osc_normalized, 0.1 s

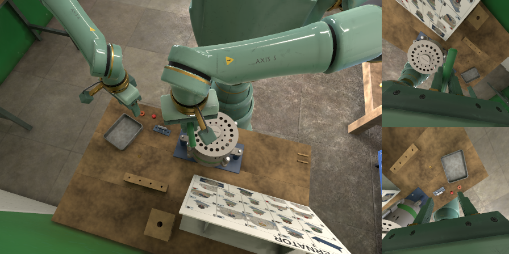R 404 -297 982, 0 0 -100, -41 -91 0, 58. L 466 -81 1093, 0 0 -100, 42 -91 0, 14. Base. Camera 675 -20 1574, -40 -11 -91, -28 96 0

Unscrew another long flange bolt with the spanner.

[0.000, 0.000, 0.000, 0.000, 0.000, 0.000, -0.06, 0.001, 0.004, 0.006, -0.006, -0.003, 0.328, 1.00, 0.000, 0.000, 0.000]
